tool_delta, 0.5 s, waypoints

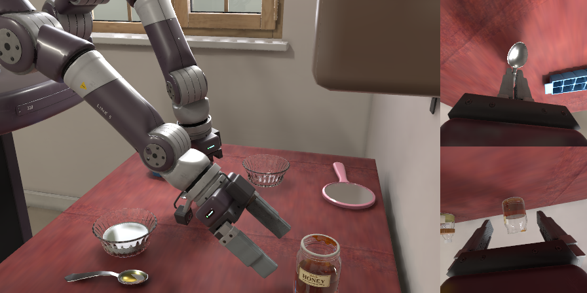R 81 372 521, 74 62 -26, 33 1 94, 94. L -29 398 781, 15 98 11, -57 0 82, 10. Camera 448, 0 37 93, 100 0 0

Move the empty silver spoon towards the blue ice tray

R500500500 L541525505493501460490
